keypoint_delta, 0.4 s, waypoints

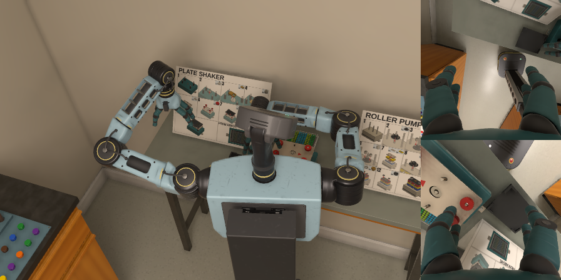R 14 1512 1270, 0 100 -1, -93 0 -37, 112, tips 19 -65 131, 19 65 131, -19 66 131, -19 -65 131. L -293 1294 1254, 0 100 0, 99 0 -12, 112, tips 19 66 131, 19 -66 131, -19 -66 131, -19 66 131. Base. Camera 1638, -9 75 66, 99 12 0

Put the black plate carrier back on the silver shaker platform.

R425548505433499571565500431t500500500i500501500m500500500r500499500 L500500500500500500500500500 B500500500
